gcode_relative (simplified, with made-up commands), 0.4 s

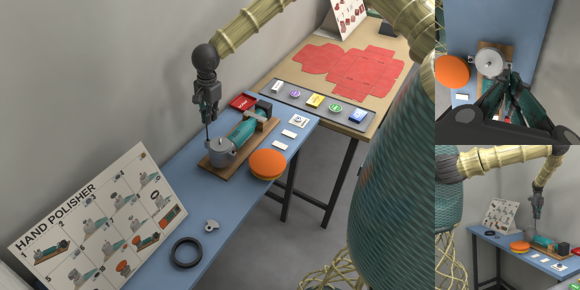R 726 -139 199, 1 1 -100, 99 -13 1, 4. Base. Camera 162 527 929, 44 -55 -71, -80 -59 -4

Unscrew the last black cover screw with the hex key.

G91 G1 X3.4 Y0.9 Z0.0 A-0.1 B0.3 C12.6 S0.0
